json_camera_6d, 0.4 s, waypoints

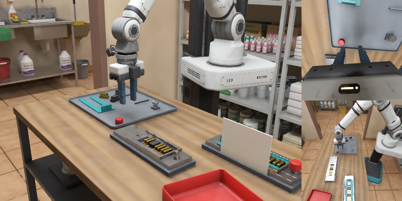R -75 -6 1066, 0 94 33, 68 -25 69, 37. Base. Camera 1316, 0 -94 -34
{"arm": {"position": [-0.075, -0.006, 1.066], "rotation": [-0.731, -0.224, 0.645, 0.683, -0.247, 0.688], "gripper": 0.037}, "base": [0.000, 0.000, 0.000]}

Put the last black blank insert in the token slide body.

{"arm": {"position": [-0.127, -0.054, 1.202], "rotation": [-0.805, -0.196, 0.560, 0.594, -0.271, 0.758], "gripper": 0.037}, "base": [0.000, 0.000, 0.000]}
